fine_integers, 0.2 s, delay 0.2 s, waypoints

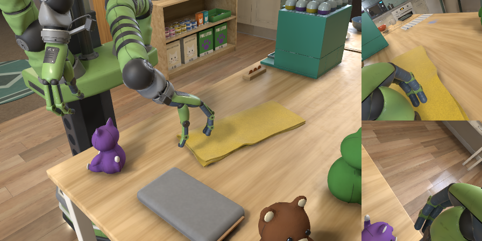R 544 -354 218, -12 23 -97, 43 -87 -26, 43, tips 15 12 146, 23 69 144, 7 70 144. L 722 -110 64, 14 5 -99, -24 -97 -8, 70, tips 15 2 145, 23 -82 144, 6 -83 144. Camera 1297 -665 613, -64 56 -53, 69 72 -6
54444,-35375,21795,-28097,-6556,897,4286,1492,1171,14627,2299,6909,14363,657,7004,14376,72227,-10962,6427,-30422,3779,-2012,7005,1507,232,14486,2308,-8206,14379,608,-8339,14357

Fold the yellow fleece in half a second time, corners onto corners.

54426,-35409,21820,-28096,-6556,898,4389,1499,1162,14629,2316,6965,14442,652,7038,14364,72982,-9571,2500,-30422,3777,-2015,7177,1504,310,14414,2308,-8442,14425,609,-8446,14355
